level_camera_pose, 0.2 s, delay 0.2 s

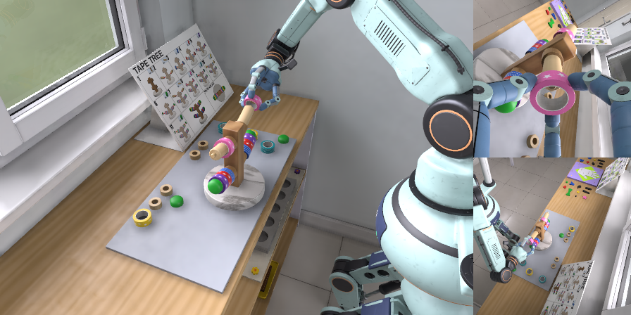R 42 488 840, -38 28 -88, -88 -42 24, 37, tips 0 -26 145, 23 14 145, -24 14 145. Base. Camera 708, 0 63 78, 100 1 0
R511622460462528412412458524037t500500500i500500500m500500500 B500500500

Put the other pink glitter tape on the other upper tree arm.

R507624453462528412412458524023t500530483i463479474m536478473
